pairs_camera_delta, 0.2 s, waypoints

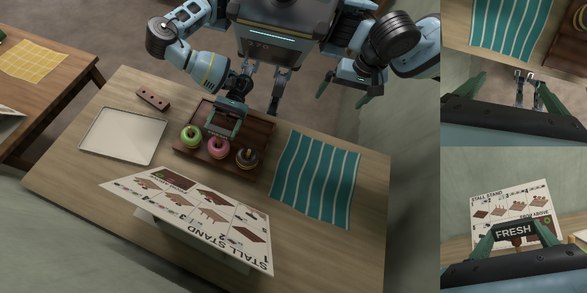R -2 -49 627, -38 81 -44, -93 -35 16, 79. L 364 -146 604, -1 42 91, -94 -31 14, 110. Base. Camera 1509, 0 -42 -91

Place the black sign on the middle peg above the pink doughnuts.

R: position x=-1 y=+3 z=+4 grip=-6 | L: position x=+0 y=+0 z=+0 | base forward=+0 left=+0 turn_left=+0.0
